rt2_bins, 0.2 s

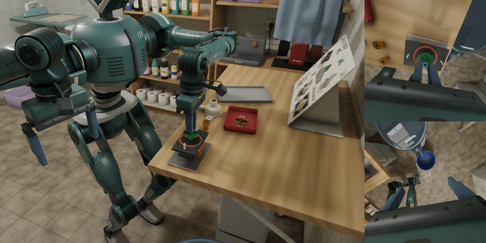R 381 -381 214, 0 0 -100, 0 -100 0, 110. L 441 -37 110, 0 -1 -100, 28 -96 1, 14. Base. Camera 857 -560 560, -55 64 -54, 76 65 0

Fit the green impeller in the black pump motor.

0 128 128 128 128 128 128 0 128 128 124 128 128 128 237 128 128 128
